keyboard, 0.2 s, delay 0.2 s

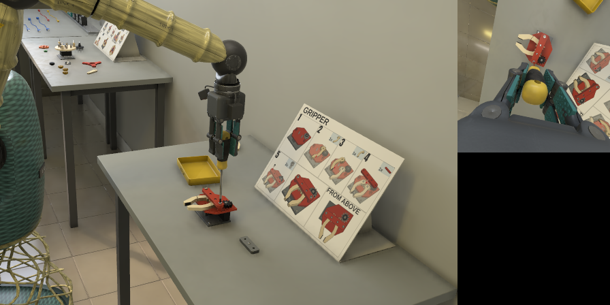R 23 537 1219, 1 100 0, 83 0 56, 31. Base. Camera 769, 3 41 91, 100 -7 0

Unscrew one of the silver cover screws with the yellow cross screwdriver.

> d1 s1 q24 x30
